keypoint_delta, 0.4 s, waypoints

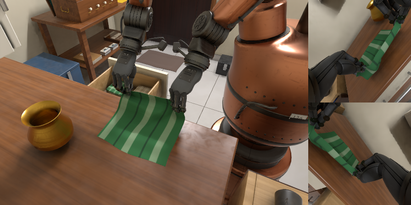R -82 377 467, -3 99 -10, -39 -10 -91, 0, tips 13 32 103, 18 40 105, 3 37 105, -11 38 102. L 60 377 399, -5 100 -8, 56 10 82, 0, tips 10 -40 104, 19 -42 106, 3 -42 107, -10 -38 102. Camera 1319, 0 67 74, 100 1 0

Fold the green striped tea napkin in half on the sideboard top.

R519527543481494456482486458t505534479i496477486m502489493r500501500 L528525538472495460471488462t509461474i495524486m501515491r500499500
